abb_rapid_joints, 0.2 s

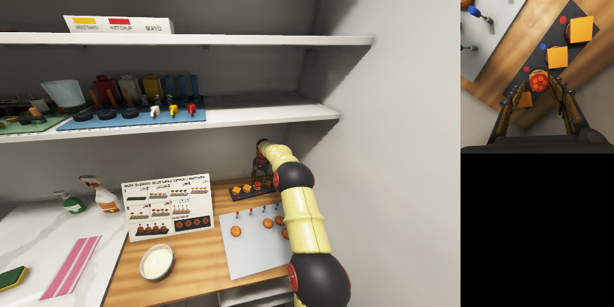R joints 2 40 18 56 0 66 34, 789 -28 74, 0 0 -100, 59 81 0, 59. Torso joints 198. Base. Camera 71 188 807, 82 -3 -57, -4 -100 0
MoveAbsJ [2.2,39.8,18.0,55.6,0.0,66.1,33.8], vmax, fine, tool0;
g_MoveTo 59.3;
Set_torso [197.8];
Set_base [0.0,0.0,0.0];

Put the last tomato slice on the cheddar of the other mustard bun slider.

MoveAbsJ [3.3,33.2,20.4,61.9,-0.1,64.1,36.2], vmax, fine, tool0;
Set_base [0.0,-0.1,0.0];
